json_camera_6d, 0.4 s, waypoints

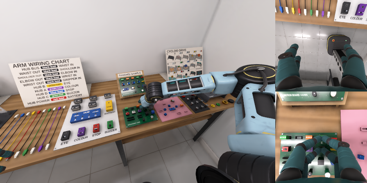R 45 88 599, -14 40 91, 96 -17 23, 0, tips 19 -5 131, 19 8 131, -19 6 130, -19 -7 130. L -435 208 235, 0 77 63, 94 -22 27, 112, tips 19 66 131, 19 -66 131, -19 -66 131, -19 66 131. Base. Camera 1301, 0 -77 -63
{"right": {"position": [0.045, 0.088, 0.599], "rotation": [-0.246, -0.901, 0.356, 0.959, -0.172, 0.226], "gripper": 0.000, "thumb": [0.019, -0.005, 0.131], "index": [0.019, 0.008, 0.131], "middle": [-0.019, 0.006, 0.130], "ring": [-0.019, -0.007, 0.130]}, "left": {"position": [-0.435, 0.208, 0.235], "rotation": [-0.353, -0.592, 0.725, 0.936, -0.223, 0.273], "gripper": 0.112, "thumb": [0.019, 0.066, 0.131], "index": [0.019, -0.066, 0.131], "middle": [-0.019, -0.066, 0.131], "ring": [-0.019, 0.066, 0.131]}, "base": [0.000, 0.000, 0.000]}

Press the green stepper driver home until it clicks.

{"right": {"position": [0.045, 0.098, 0.614], "rotation": [-0.245, -0.901, 0.357, 0.959, -0.172, 0.223], "gripper": 0.000, "thumb": [0.019, -0.003, 0.130], "index": [0.019, 0.004, 0.129], "middle": [-0.019, 0.003, 0.129], "ring": [-0.019, -0.004, 0.129]}, "left": {"position": [-0.436, 0.208, 0.235], "rotation": [-0.353, -0.591, 0.725, 0.936, -0.223, 0.273], "gripper": 0.112, "thumb": [0.019, 0.066, 0.131], "index": [0.019, -0.066, 0.131], "middle": [-0.019, -0.066, 0.131], "ring": [-0.019, 0.066, 0.131]}, "base": [0.000, 0.000, 0.000]}
